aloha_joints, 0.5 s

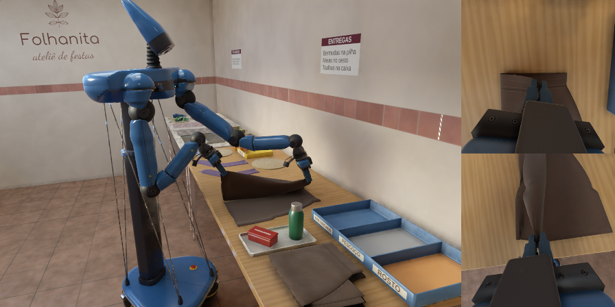R joints -41 -6 142 -4 -104 5, 364 19 170, 45 31 -84, 57 -82 0, 9. L joints -2 49 48 -9 -79 26, 766 221 96, 31 13 -94, 39 -92 0, 8. Torso joints 652. Base. Camera 918 -1449 720, -32 91 -28, 95 32 -4
[-0.041, 0.855, 0.830, -0.149, -1.371, 0.448, 0.09, -0.722, -0.097, 2.478, -0.063, -1.808, 0.083, 0.10, 0.652, 0.000, 0.000, 0.000]

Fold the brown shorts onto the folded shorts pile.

[-0.040, 0.853, 0.833, -0.148, -1.371, 0.446, 0.07, -0.724, -0.096, 2.478, -0.064, -1.808, 0.084, 0.06, 0.652, 0.000, 0.000, 0.000]
